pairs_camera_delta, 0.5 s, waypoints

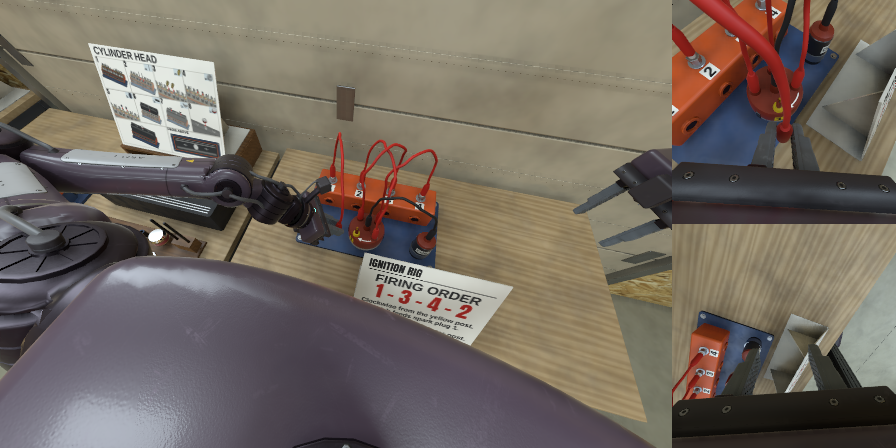R 452 0 408, -14 50 86, 21 86 -47, 54. L 2 9 599, 61 24 76, 29 82 -49, 16. Base. Camera 1519, 0 -48 -88

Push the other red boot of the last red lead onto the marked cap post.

R: position x=+0 y=-1 z=+0 | L: position x=+44 y=-17 z=+2 rotation rx=+2.8 ry=+1.7 rz=-2.1 grip=-16 | base forward=+0 left=+0 turn_left=+0.0
